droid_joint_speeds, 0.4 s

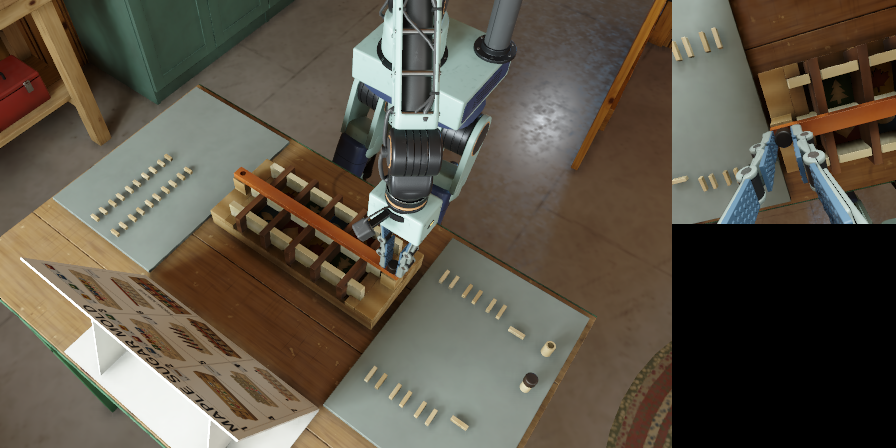R joints -20 30 13 105 -10 45 38, 445 244 115, 1 0 -100, 0 -100 0, 21. Torso joints 405. Base. Camera 935 483 999, -46 -34 -82, -61 79 1

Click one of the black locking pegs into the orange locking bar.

[0.00, -0.01, 0.00, 0.00, 0.00, 0.00, 0.00, 0.74, 0.001, 0.000, 0.000, 0.000]
